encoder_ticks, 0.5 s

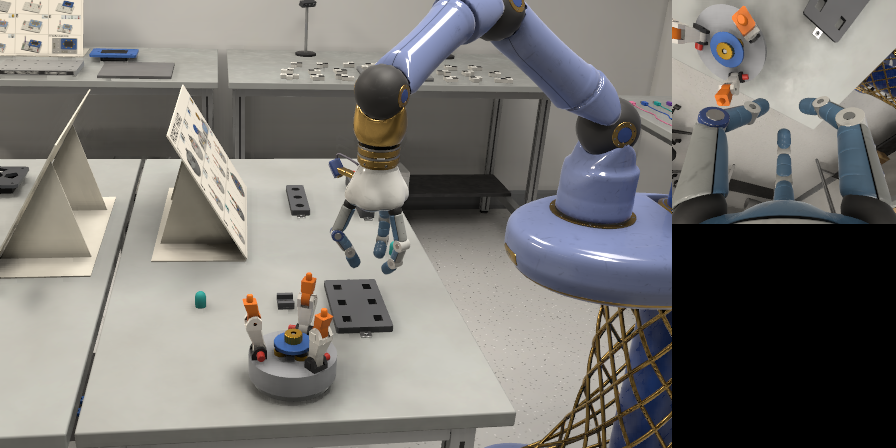R joints -7 47 41 74 -31 72 -134, 537 272 1028, -3 -3 -100, -100 -5 3, 40, tips 0 -28 146, 24 14 147, -25 14 146. Torso joints 591. Base. Camera 761 1308 1526, -14 -91 -39, -99 14 4
1971,2586,2512,2884,1699,2871,523,40,0,-28,146,24,14,147,-25,14,146,591,0,0,2048

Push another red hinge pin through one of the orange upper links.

2017,2525,2481,2984,1698,2851,584,18,0,-15,142,9,5,141,-10,5,140,591,0,0,2048
